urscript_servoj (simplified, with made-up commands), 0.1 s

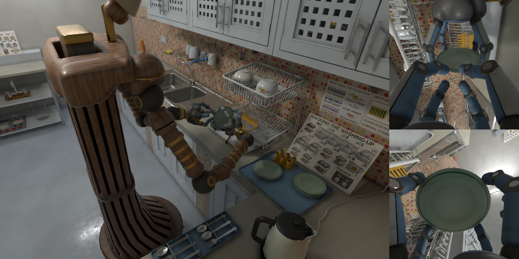R joints 69 36 -89 96 123 -57 -104, 651 -50 200, 17 99 0, -33 5 94, 153, tips 0 -89 179, 86 -1 179, 0 84 179, -86 -1 179. L joints 41 21 -110 134 -49 -97 95, 543 -44 251, 95 3 -31, -22 -63 -75, 36, tips 0 28 179, 27 0 178, 0 -27 178, -28 0 179. Torso joints 406. Base. Camera -224 -1110 980, 44 72 -54, 85 -52 0
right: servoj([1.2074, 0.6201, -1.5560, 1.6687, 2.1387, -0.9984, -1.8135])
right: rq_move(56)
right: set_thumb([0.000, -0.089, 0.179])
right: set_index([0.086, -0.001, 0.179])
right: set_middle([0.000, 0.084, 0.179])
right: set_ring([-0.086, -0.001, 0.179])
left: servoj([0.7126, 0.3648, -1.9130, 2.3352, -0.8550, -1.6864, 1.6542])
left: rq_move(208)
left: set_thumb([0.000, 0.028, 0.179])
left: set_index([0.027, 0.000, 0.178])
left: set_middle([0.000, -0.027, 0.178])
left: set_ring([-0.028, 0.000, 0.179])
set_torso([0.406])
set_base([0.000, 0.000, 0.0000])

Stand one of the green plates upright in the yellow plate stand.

right: servoj([1.2065, 0.6202, -1.5554, 1.6680, 2.1393, -0.9985, -1.8137])
right: rq_move(75)
right: set_thumb([0.000, -0.072, 0.180])
right: set_index([0.060, 0.000, 0.179])
right: set_middle([0.000, 0.058, 0.178])
right: set_ring([-0.060, 0.001, 0.179])
left: servoj([0.7282, 0.3819, -1.8859, 2.2956, -0.8233, -1.6311, 1.6779])
left: set_thumb([0.000, 0.027, 0.178])
left: set_index([0.028, 0.000, 0.178])
left: set_middle([0.000, -0.028, 0.179])
